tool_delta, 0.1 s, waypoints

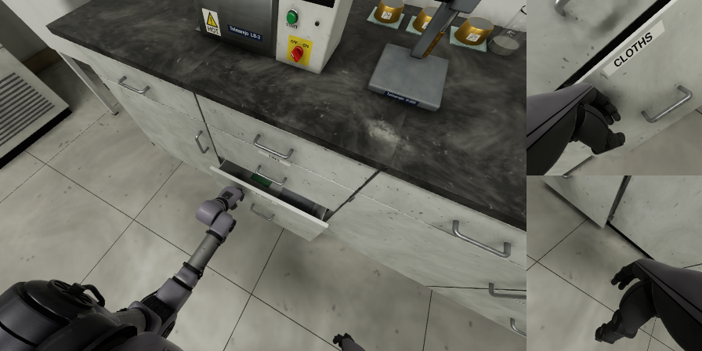R 221 807 -219, -21 90 -37, 44 43 79, 78, tips 15 0 125, 25 93 126, 5 93 125, -11 40 66, -27 38 59. L -114 864 305, 4 99 10, -48 11 -87, 22, tips 15 -29 124, 22 -65 126, 5 -67 125, -11 -40 66, -27 -38 60. Base. Head 29 63. Camera 1193, 0 89 45, 100 0 0

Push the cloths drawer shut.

R500504498500500500501t500500500i500501500m500500500r500500500l500500500 L499476497501500501504t500501500i500499500m500490501r500500500l500500500 B500500500
